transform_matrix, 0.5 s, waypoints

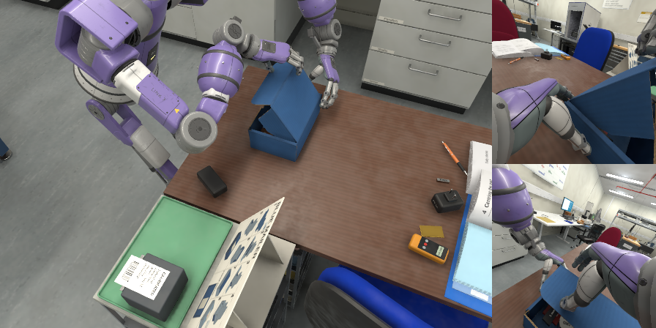R 416 147 950, 17 32 -93, 92 29 27, 68, tips 16 5 125, 21 88 125, 4 88 125, -12 89 122. L 495 210 808, -33 -63 -70, -89 47 0, 94, tips 15 8 124, 21 -101 125, 4 -101 126, -13 -102 122. Base. Camera 768 -765 1771, -29 52 -80, 90 44 -4
right matrix: -0.355 0.919 0.173 0.416 0.902 0.288 0.323 0.147 0.247 0.271 -0.931 0.950; gripper: 0.068; thumb: 0.016 0.005 0.125; index: 0.021 0.088 0.125; middle: 0.004 0.088 0.125; ring: -0.012 0.089 0.122
left matrix: -0.326 -0.885 -0.332 0.495 -0.620 0.465 -0.632 0.210 0.714 0.000 -0.700 0.808; gripper: 0.094; thumb: 0.015 0.008 0.124; index: 0.021 -0.101 0.125; middle: 0.004 -0.101 0.126; ring: -0.013 -0.102 0.122
base: 0.000 0.000 0.000

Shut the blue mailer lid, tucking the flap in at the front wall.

right matrix: -0.360 0.911 0.201 0.409 0.900 0.282 0.333 0.146 0.247 0.300 -0.921 0.939; gripper: 0.069; thumb: 0.014 0.003 0.124; middle: 0.004 0.087 0.125
left index: 0.022 -0.100 0.125; ring: -0.013 -0.101 0.122
